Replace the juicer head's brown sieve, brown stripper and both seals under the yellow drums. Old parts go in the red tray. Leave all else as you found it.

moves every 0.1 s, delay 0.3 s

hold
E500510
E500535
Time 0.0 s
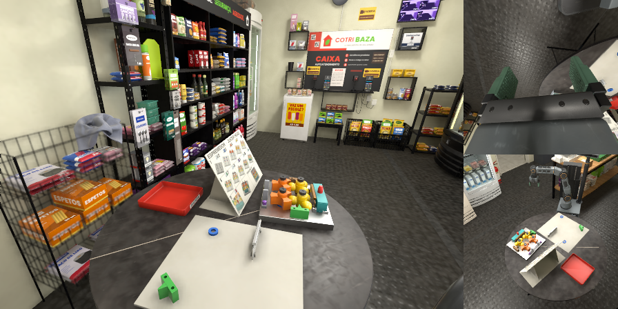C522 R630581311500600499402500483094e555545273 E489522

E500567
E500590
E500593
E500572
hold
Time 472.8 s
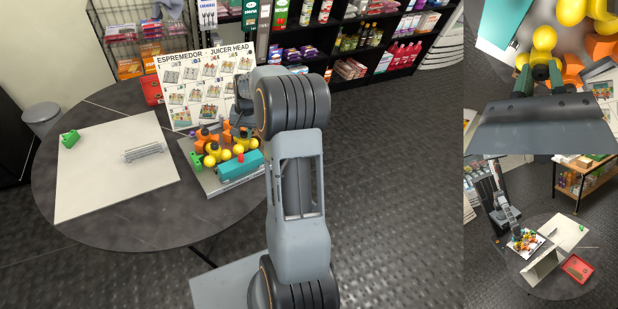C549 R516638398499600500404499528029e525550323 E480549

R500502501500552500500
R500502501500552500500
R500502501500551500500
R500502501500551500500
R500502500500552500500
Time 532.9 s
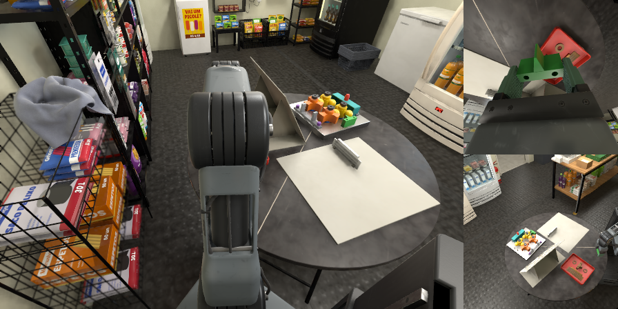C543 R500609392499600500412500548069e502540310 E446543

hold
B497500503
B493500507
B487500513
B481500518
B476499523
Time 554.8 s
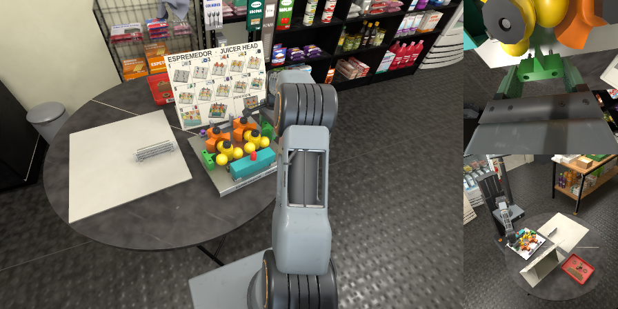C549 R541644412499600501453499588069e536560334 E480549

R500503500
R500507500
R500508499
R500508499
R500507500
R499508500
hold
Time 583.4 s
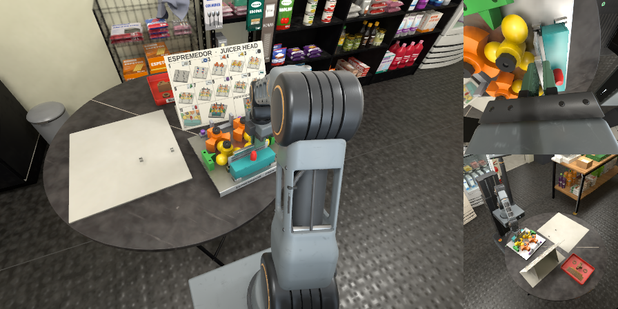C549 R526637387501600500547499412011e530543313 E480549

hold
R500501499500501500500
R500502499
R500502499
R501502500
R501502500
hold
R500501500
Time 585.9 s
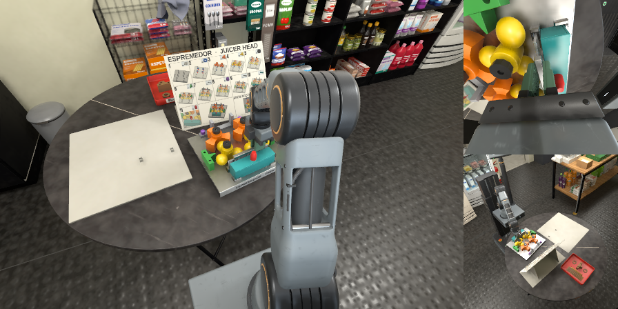C549 R526641386501600500546499411011e530544315 E480549

R500503500
R500502501
R500501501
hold
hold
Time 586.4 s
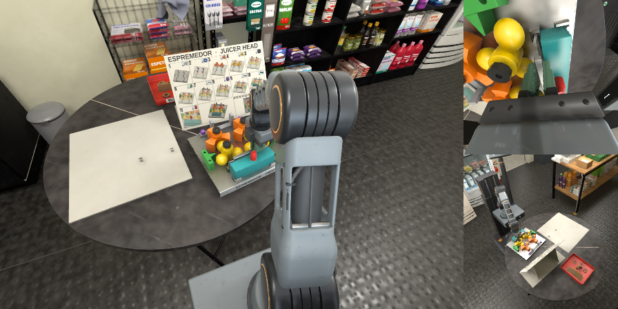C549 R526643386501600500546499411011e530545315 E480549

R500500500
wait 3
R500500501
hold
R500501501
R500502501
R499503501
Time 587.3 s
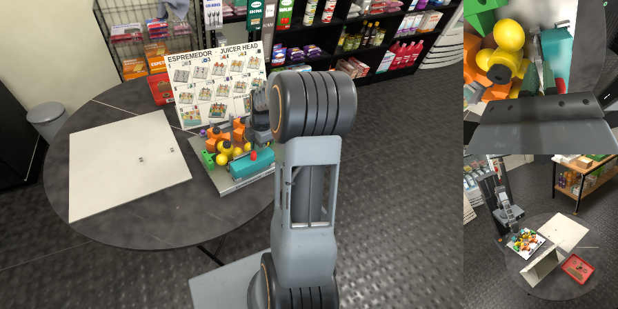C549 R526643387501600500547499411011e530545316 E480549

hold
hold
hold
R500502501
R500501501
R500500501
R500499500501500500514
R500499500501500500508
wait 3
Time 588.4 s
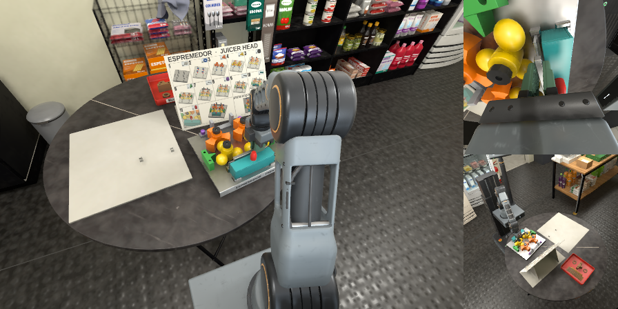C549 R526643387501600500547499412011e530545316 E480549

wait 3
R500497500
R500492499
R500487499
R499484500500500500505
R499484501
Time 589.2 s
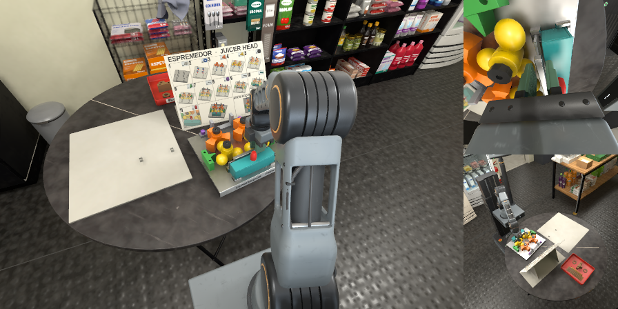C549 R526643387501600500547500412019e530545316 E480549

R499486500
R499490500499500500497
R499492500
R499495500
R499497499
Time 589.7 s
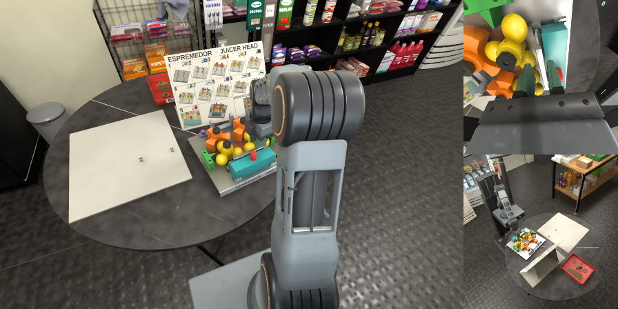C549 R526635387501600500547500412024e530543312 E480549

hold
R500500500
hold
hold
R503493499500500500507
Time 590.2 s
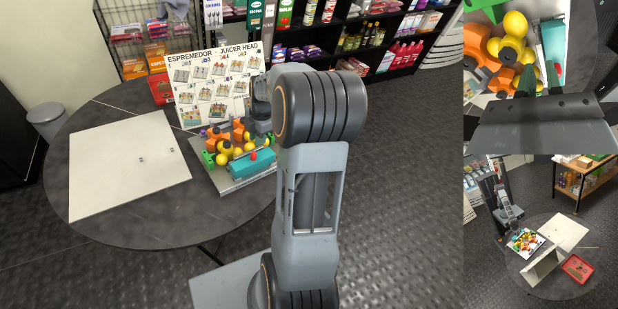C549 R525633387501600499547499412021e530542311 E480549

R506485499500500500521
R509475500
R511469502500500500532
R516470501500501500500
R522476500500502500526
R528483500500503500500
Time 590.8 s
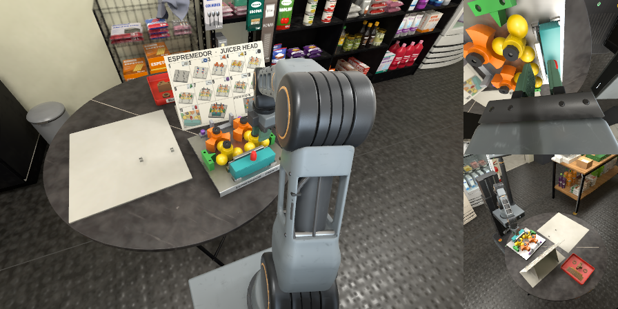C549 R528625386501600500547499412030e531541309 E480549

R531488500500504500515
R534492499500504500500
R537492499500504500507
R538492499500504500500
R537492499500504500507
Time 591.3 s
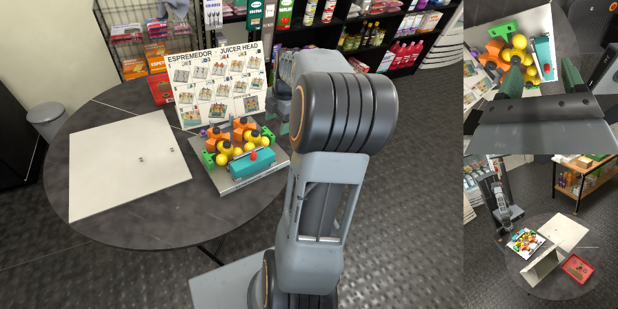C549 R542615386500600500542499409067e534539305 E480549

R536493500500504499500
R535493500500504499505
R532493500500504500500
R527493500500504500500
R520495500
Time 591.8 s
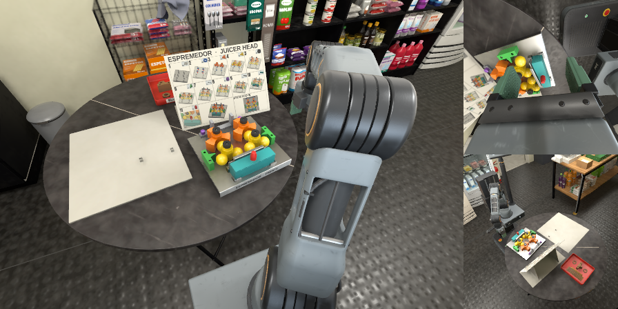C549 R561611386500600500535500406086e540540306 E480549

R515497500500501499503
R510499500500501500500
R506499501500501500500
hold
hold
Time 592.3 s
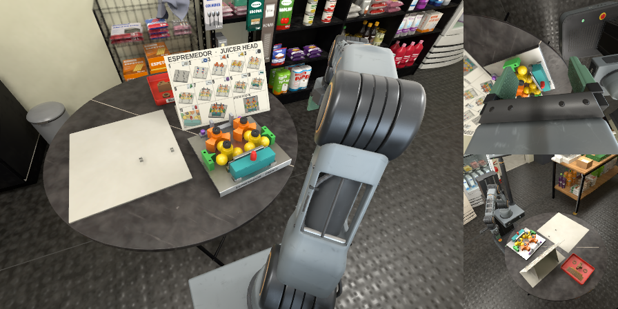C549 R573608386501600500531500405090e544541307 E480549

hold
hold
hold
hold
hold
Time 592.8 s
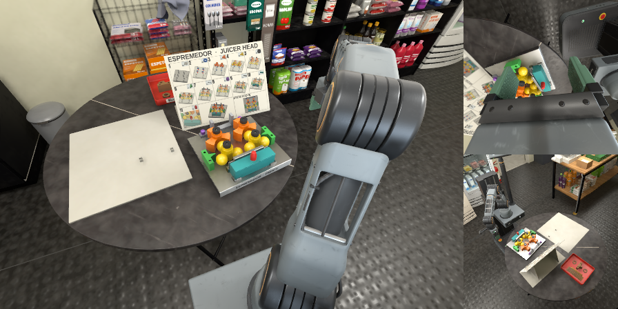C549 R574608386500600500530500405090e544542308 E480549

hold
hold
hold
hold
hold
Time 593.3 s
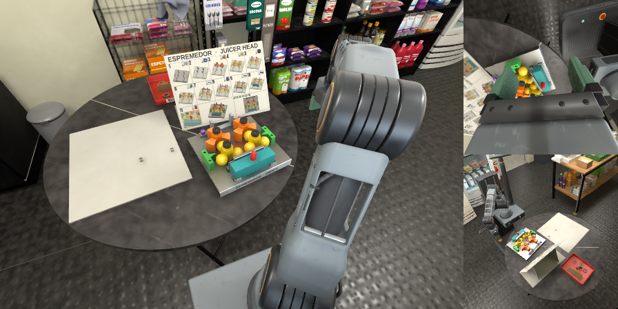C549 R574608386501600500530500405090e544541308 E480549

done
